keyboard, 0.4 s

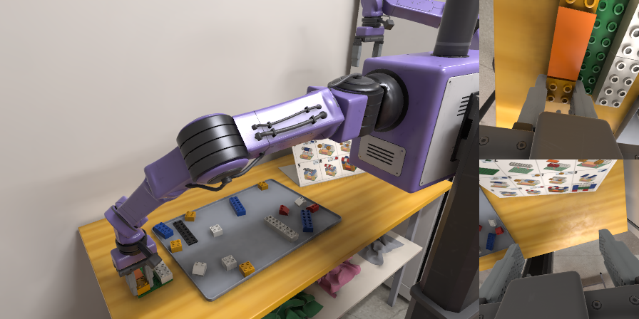R 470 166 1190, 0 100 0, 88 0 47, 94. L -258 610 559, 0 100 0, 79 0 62, 31. Base. Camera 640, -1 43 90, 100 2 0

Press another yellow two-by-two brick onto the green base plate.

L> f2 x31
